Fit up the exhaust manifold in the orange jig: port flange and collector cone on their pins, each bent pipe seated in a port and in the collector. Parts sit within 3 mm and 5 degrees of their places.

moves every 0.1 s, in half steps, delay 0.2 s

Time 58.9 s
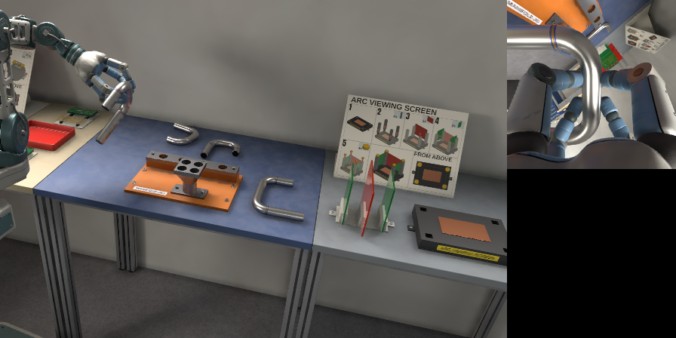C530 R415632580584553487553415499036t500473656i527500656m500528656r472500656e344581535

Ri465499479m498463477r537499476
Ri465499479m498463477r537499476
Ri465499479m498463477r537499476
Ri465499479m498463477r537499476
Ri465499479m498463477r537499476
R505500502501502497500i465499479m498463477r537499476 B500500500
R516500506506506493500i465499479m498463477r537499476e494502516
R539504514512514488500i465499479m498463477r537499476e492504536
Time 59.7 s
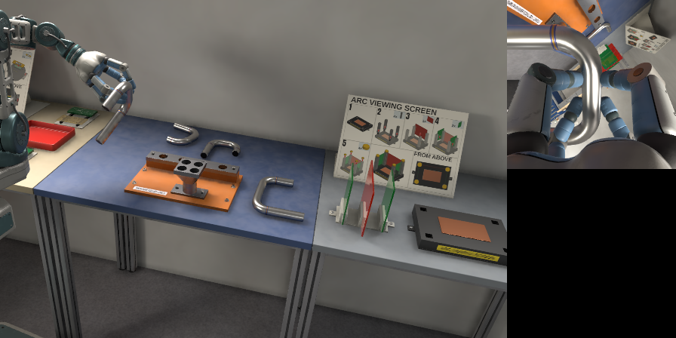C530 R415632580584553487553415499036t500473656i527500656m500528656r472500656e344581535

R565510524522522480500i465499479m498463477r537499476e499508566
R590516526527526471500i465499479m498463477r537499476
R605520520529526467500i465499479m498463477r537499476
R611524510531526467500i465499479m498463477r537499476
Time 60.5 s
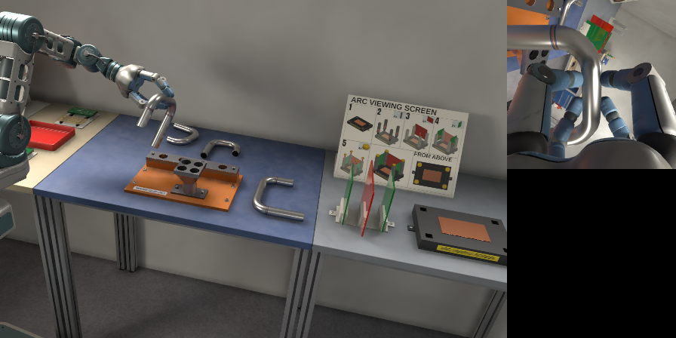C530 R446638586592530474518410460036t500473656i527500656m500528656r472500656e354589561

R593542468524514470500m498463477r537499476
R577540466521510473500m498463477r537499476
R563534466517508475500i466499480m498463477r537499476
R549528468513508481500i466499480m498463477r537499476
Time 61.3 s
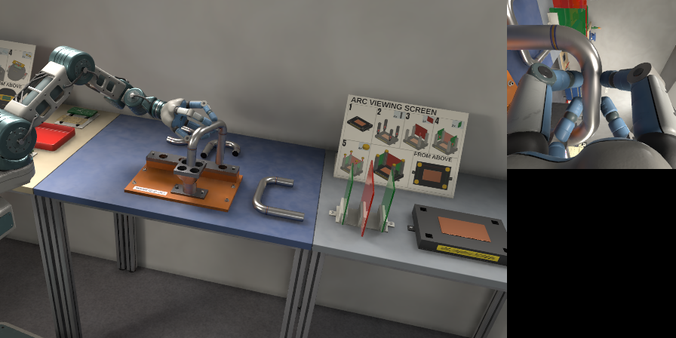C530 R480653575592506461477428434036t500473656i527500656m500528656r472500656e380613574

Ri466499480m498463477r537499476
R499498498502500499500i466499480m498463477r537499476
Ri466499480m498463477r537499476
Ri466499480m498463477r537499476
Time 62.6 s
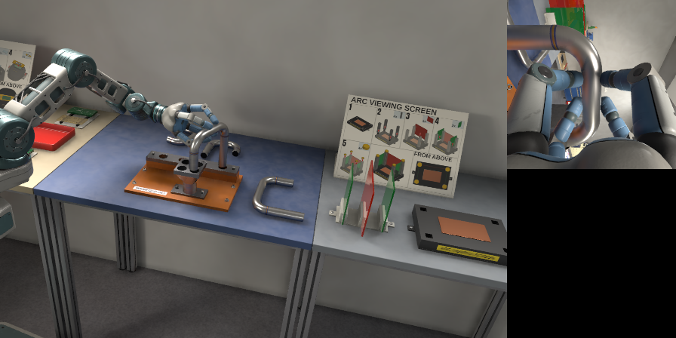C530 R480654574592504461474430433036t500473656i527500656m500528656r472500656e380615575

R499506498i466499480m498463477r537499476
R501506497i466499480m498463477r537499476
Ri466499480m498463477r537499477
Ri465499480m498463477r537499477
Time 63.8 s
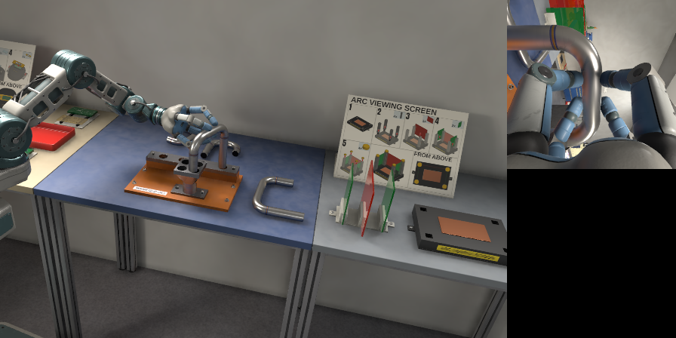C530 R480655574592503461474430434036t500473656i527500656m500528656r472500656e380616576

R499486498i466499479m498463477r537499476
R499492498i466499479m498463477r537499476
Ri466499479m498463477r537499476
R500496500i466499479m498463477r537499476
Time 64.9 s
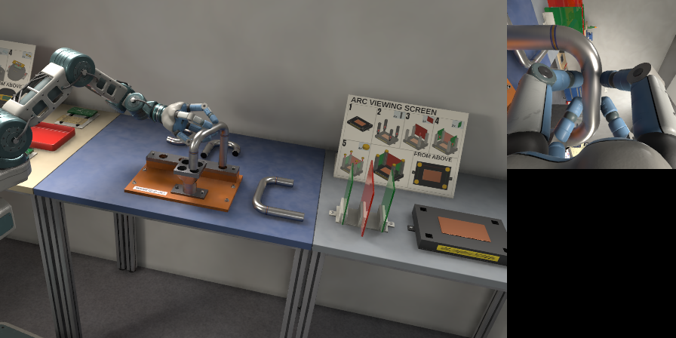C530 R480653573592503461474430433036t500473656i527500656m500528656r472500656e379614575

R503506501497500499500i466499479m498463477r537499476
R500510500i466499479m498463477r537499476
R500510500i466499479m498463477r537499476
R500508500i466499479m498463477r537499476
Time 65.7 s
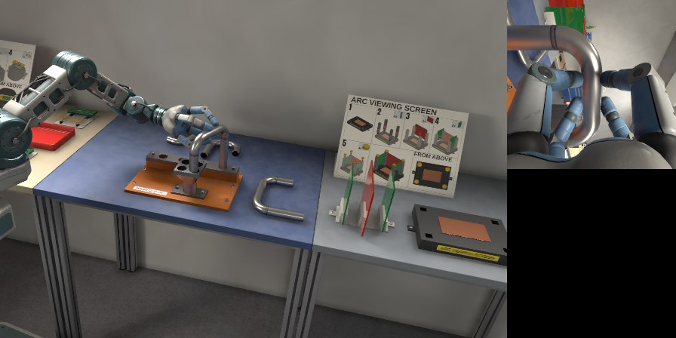C530 R480655574592502461474429435036t500473656i527500656m500528656r472500656e380617576

Ri466499480m497463477r537499477
Ri465499479m497463476r537499476
Ri465499479m497463476r537499476
R499504498i465499480m497463477r537499477
R499502498m497463477r537499477
R501496497m497463477r537499477
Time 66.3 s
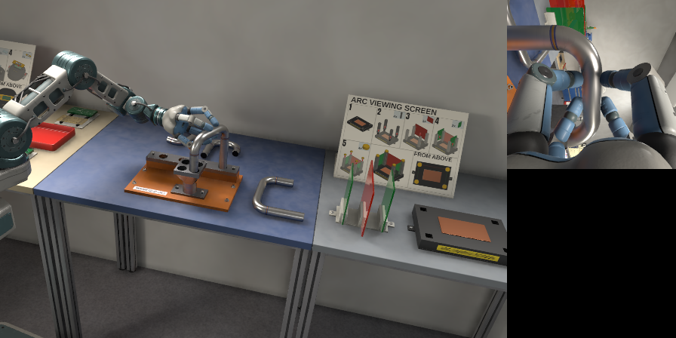C530 R481656574592503461474429435036t500473656i527500656m500528656r472500656e380617576

R501488497i465499479m497463476r537499476
R499484498m497463477r537499477
R500486500i466499479m497463477r537499477
R501490502i466499479m497463477r537499476
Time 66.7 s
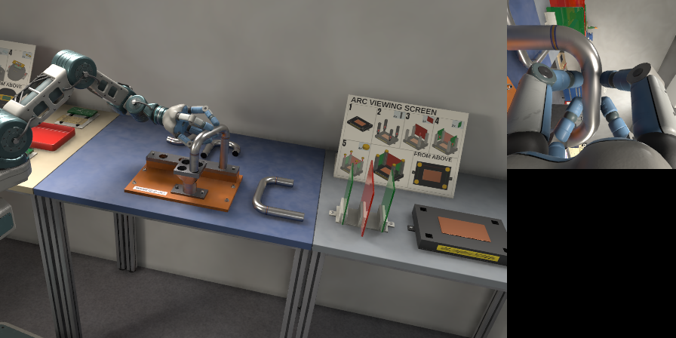C530 R481655574592503461475429434036t500473656i527500656m500528656r472500656e380616575

Ri466499479m497463477r537499476
Ri466499479m497463477r537499477
Ri466499479m497463477r537499477
Ri466499479m497463477r537499477
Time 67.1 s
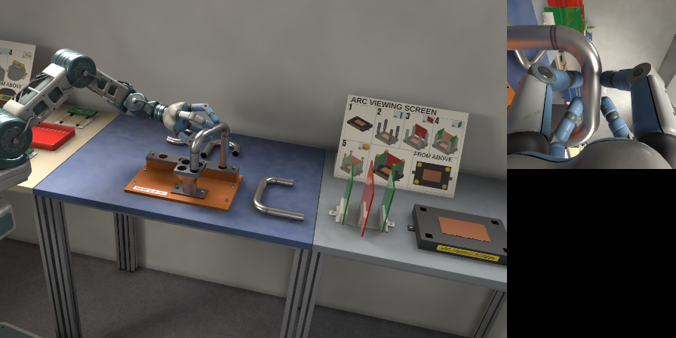C530 R481653574592503461474429434036t500473656i527500656m500528656r472500656e380615575

Ri466499479m497463477r537499476
R497500499i466499479m497463477r537499476
R497502499i466499479m497463477r537499477
R497504499502498499500i466499479m497463477r537499477
R497506497i466499479m497463477r537499477
R495506498i466499479m497463477r537499476
R496508500499500498500i466499479m497463477r537499476
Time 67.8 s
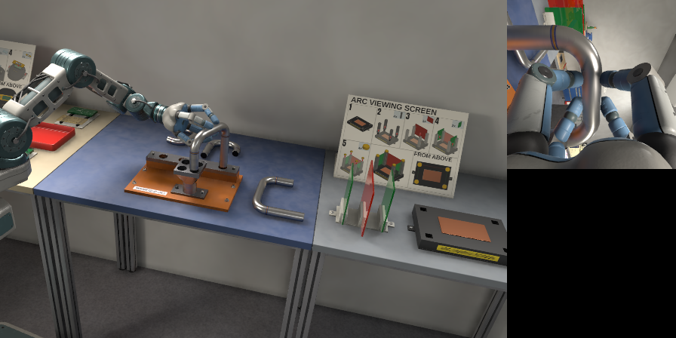C530 R481654574592503461475429434036t500473656i527500656m500528656r472500656e380615575

R498508501i466499479m497463477r537499477
R500508500i466499479m497463477r537499477
R500508500i466499479m497463477r537499477
R500510500i466499479m497463477r537499477
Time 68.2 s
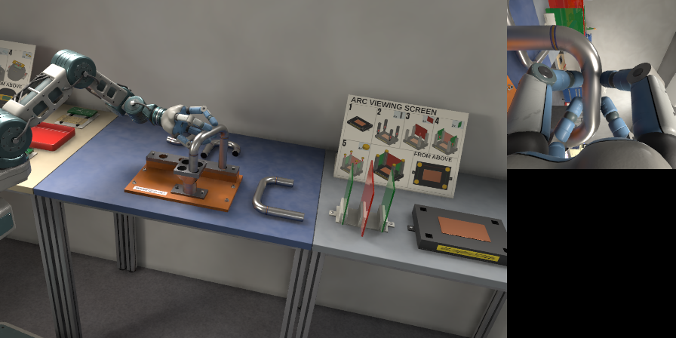C530 R480655574592502462474430434036t500473656i527500656m500528656r472500656e380616576

Ri466499479m497463477r537499477
Ri466499479m497463477r537499477
Ri466499479m497463477r537499477
Ri466499479m497463477r537499477
Ri466499479m497463477r537499477
R500508500i465499479m497463477r537499477
R500504500i465499479m497463477r537499477
R500500500i466499479m497463477r537499477
R500494500i466499479m497463477r537499477
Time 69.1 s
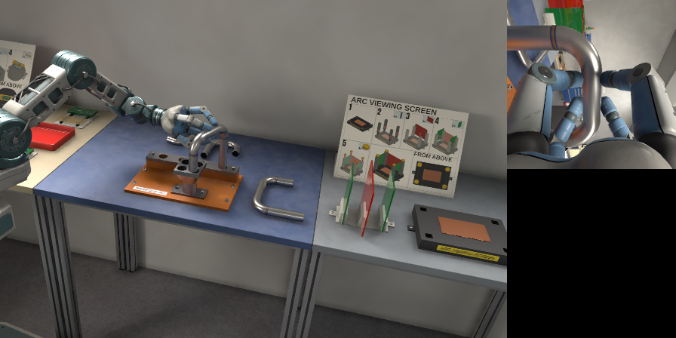C530 R480655574592502462474429434036t500473656i527500656m500528656r473500656e380616576

R500488500i466499479m497463477r537499477
R500486500i466499479m497463477r537499477
R497490499i466499479m497463477r537499477
Ri466499479m497463477r537499477
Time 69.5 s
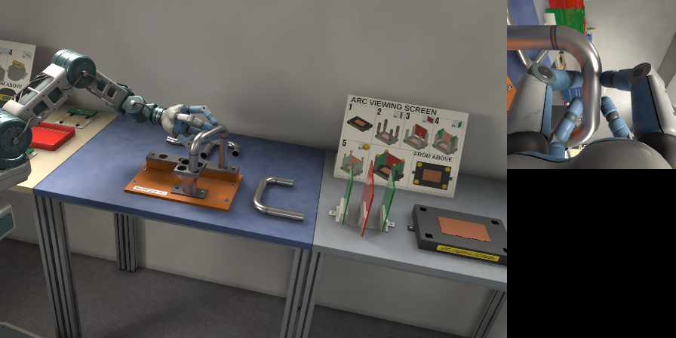C530 R480655574592503462475429434036t500473656i527500656m500528656r472500656e380615575

Ri466499479m497463477r537499477
R500498500i466499479m497463477r537499477
Ri466499479m497463477r537499477
Ri466499479m497463477r537499477
R500498500i466499479m497463477r537499477
Ri466499479m497463477r537499477
R502502499i466499479m497463477r537499477
R504504498i466499479m497463477r537499477
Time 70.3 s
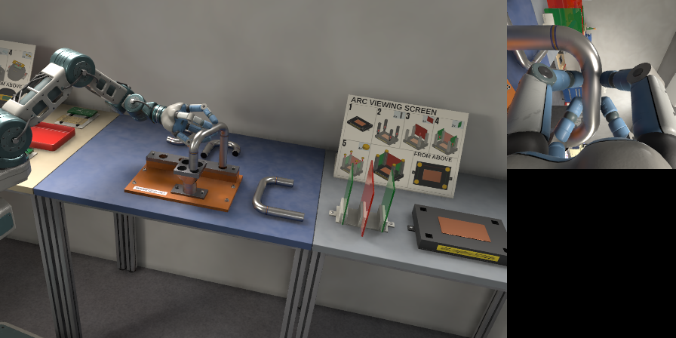C530 R480653574592502462474430434036t500473656i527500656m500528656r472500656e379614575

R504506498i466499479m497463477r537499477
R500506500i466499479m497463477r537499477
R500508500501498502500i466499479m497463477r537499477
R500508500i466499479m497463477r537499477
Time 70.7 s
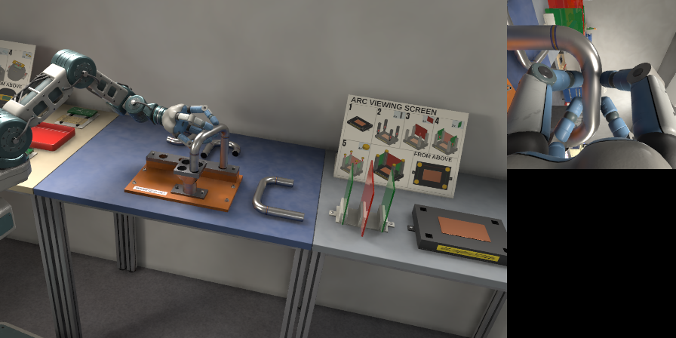C530 R481655574592503462474430434036t500473656i527500656m500528656r472500656e380615575

R499506498500500500500i466499479m497463477r537499477
Ri466499479m497464477r537499477
Ri466499479m497464477r537499477
Ri466499479m497464477r537499477
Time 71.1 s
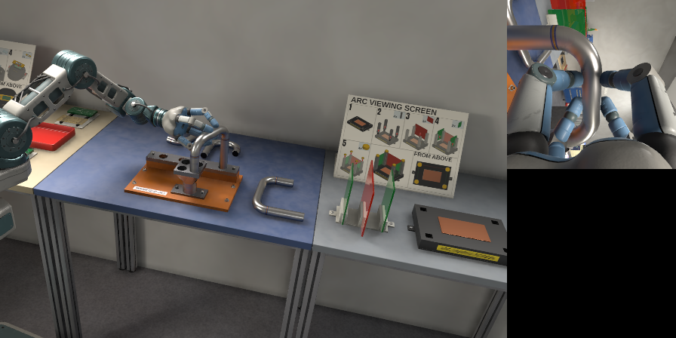C530 R481657574593503462475430433036t500473656i527500656m500528656r472500656e380616575

Ri466499479m497464477r537499477
Ri466499479m497464477r537499477
Ri466499480m497464477r537499477
R500500500i466499480m497464477r537499477
R500502500i466499479m497464477r537499477
R500504500i466499479m497464477r537499477
R497508499i466499479m497464477r537499477
R497510499t500511496i482499492m498480491r520499491
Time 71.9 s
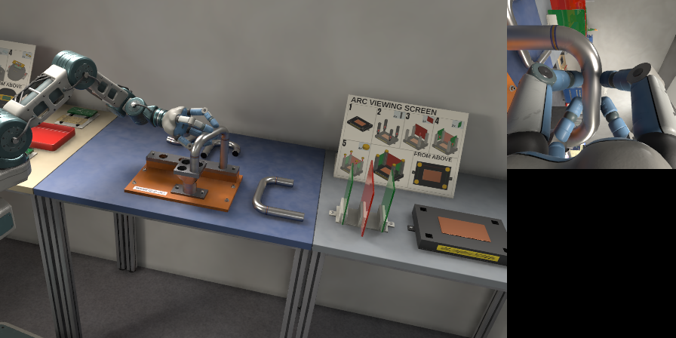C530 R481657574593503463475430433036t500473656i527500656m500528656r472500656e380616575

R499508498t500499500i500500501m500501500r501500500
Rt500498500i502500500m500502500r498500500
Rt500496500i504500500m500504500r496500500
Rt500490500i509500500m500509500r491500500
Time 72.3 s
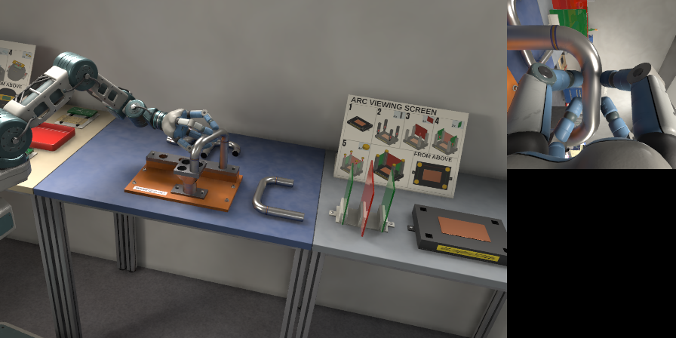C530 R481659574593503463475430433037t500472657i528500657m500529657r471500657e381618576

Rt500489500i511500500m500510500r489500500
Ri510500500m500509500
Rt500497500i504500500m500503500r497500500
Rt500500501
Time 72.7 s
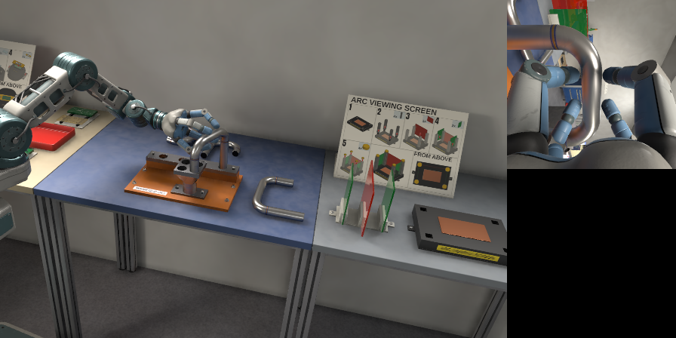C530 R481659573593503462475430433055t500463657i536500657m500537657r463500657e381618576

hold
Rr501500501
Rm500500501
R489500505
R473498512
R456496519
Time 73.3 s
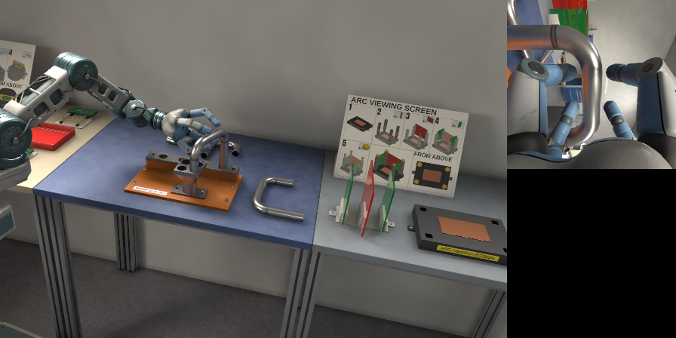C530 R480659573593503462475430433061t500460658i540500657m500540657r460500658e381618576

R449498523e454494525
R454500520
R465500515
R483500505
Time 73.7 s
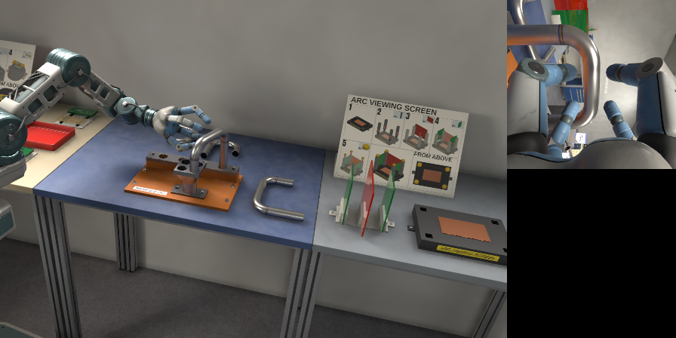C530 R472658577593503463475430433061t500460658i540500657m500540658r460500658e374616579

R494500501
hold
hold
hold
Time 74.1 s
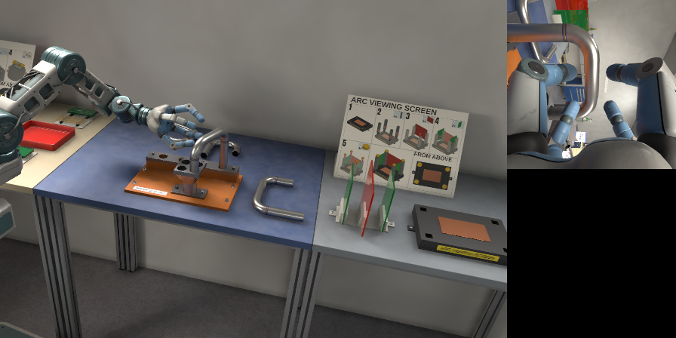C530 R468658579593503462475430433061t500460658i540500657m500540658r460500658e371616581

R493502503499500507500
R482502508499498513500
R465502515500494524500
R452502519499490538500
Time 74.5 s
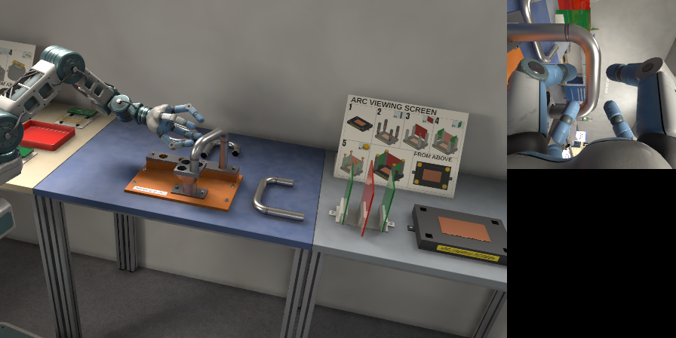C530 R467659579593506463478428434061t500460658i540500657m500540658r460500658e370615581

R442502521499486546500
R436504524498484551500
R433506527499482553500e443434440
R432506530501480552500
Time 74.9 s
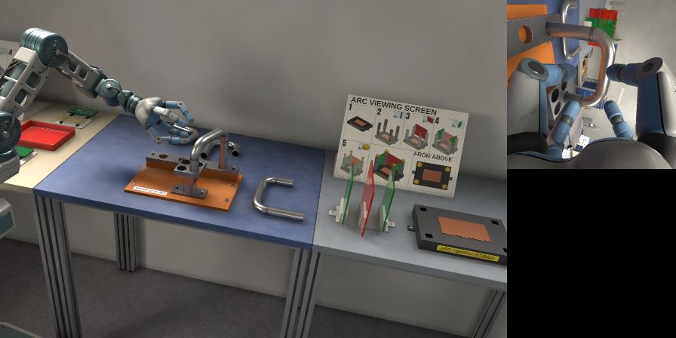C530 R456660583591530470503425434061t500460658i540500657m500540658r460500658e361602575

R431504528500478550500
R437504526502476549500
R443504525502478545500
R451502524503480536500
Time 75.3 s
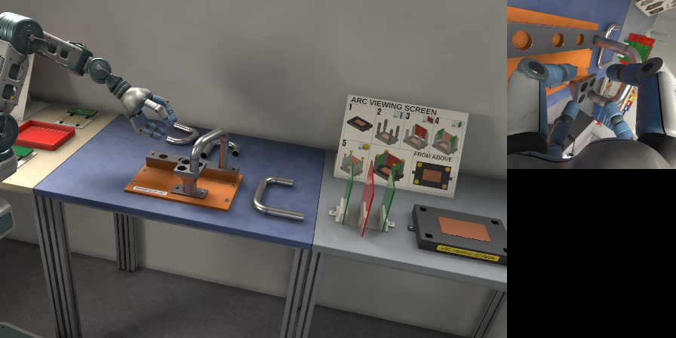C530 R441662590578561483540432439061t500460658i540500657m500540658r460500658e351590562

R468502516502486525500
R482502508501492517500
R493500503
hold
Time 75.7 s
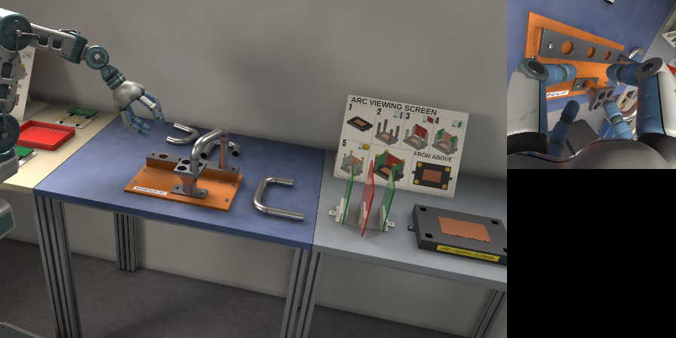C530 R431663594564577493561444445061t500460658i540500657m500540658r460500658e347585553

R500500500501500502500
R502500499
hold
B496500502
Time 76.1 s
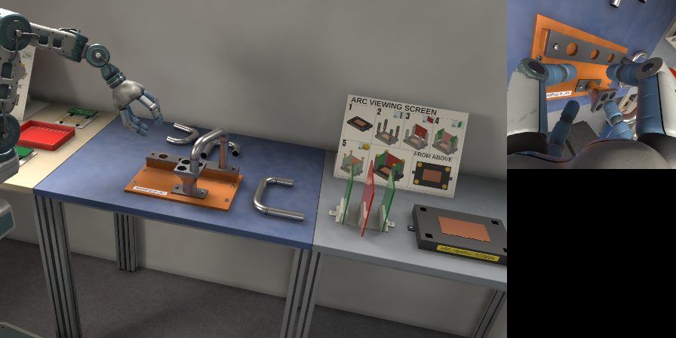C530 R431663594561579493564446445061t500460658i540500657m500540658r460500658e347585553

B484500506
B469500512
B457499517
B451499520
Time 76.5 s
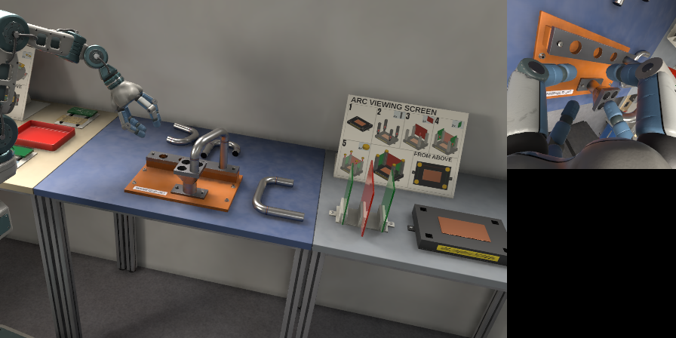C530 R428664591561579494564446446061t500460658i540500657m500540658r460500658e346585550

B452499518
B460499514
B474500509
hold
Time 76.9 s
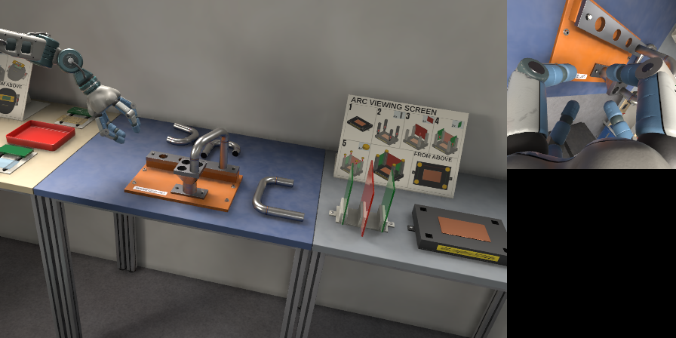C530 R414663577562579498567446450061t500460658i540500657m500540658r460500658e336585532

R502504505500500500500 B499500496
B500500490
B500500483
B500500476
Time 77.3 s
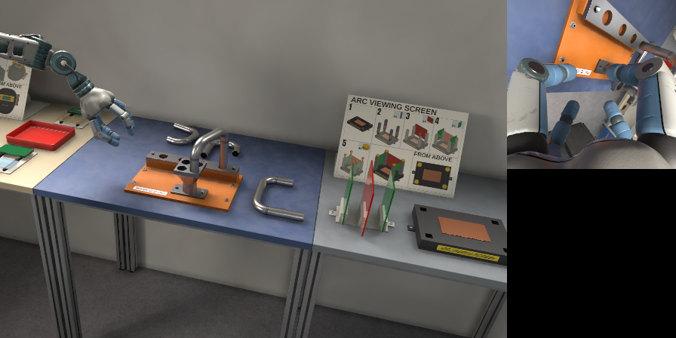C530 R413664574562579498568446450061t500460658i540500657m500540658r460500658e333585526

R503502501 B500500470
R501500497 B500500464
B500500459
R502500499 B500500454
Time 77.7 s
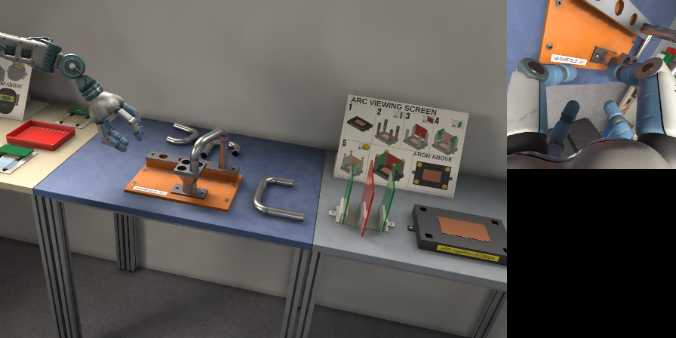C530 R422664565561579493563446445061t500460658i540500657m500540658r460500658e338585524

B500500448
R502500499 B500500443
B500500439
B500500435
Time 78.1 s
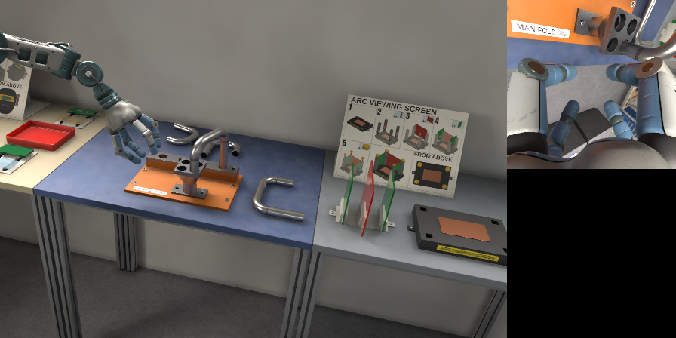C530 R438663546560579484554446436061t500460658i540500657m500540658r460500658e348585519

B500500431
B500500427
B500500424
R499500498 B500500422
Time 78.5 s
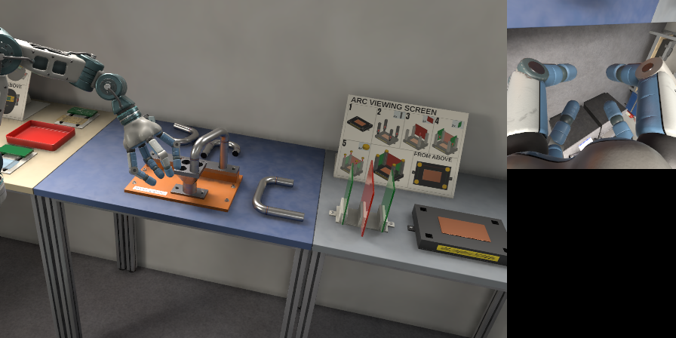C530 R455663517555579472540446426061t500460658i540500657m500540658r460500658e361585510

B500500420
B500500418
B500500417
B500500417
